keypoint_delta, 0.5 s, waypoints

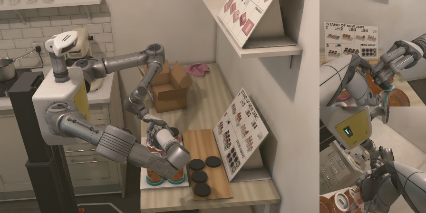R -48 924 1267, -9 70 71, -42 -67 61, 65, tips 12 11 134, 27 92 135, 8 94 136, -12 47 60. L -51 949 1295, 6 77 -64, -99 -1 -11, 64, tips 12 -12 133, 26 -92 136, 7 -93 137, -11 -46 60. Base. Camera 1101, -3 50 86, 100 5 0

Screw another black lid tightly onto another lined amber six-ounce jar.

R499499507499492508501517487t506537492i497480498m499478495r500499500 L494465533493501498516498503t499508500i500493500m500494499r500501503 B500500500
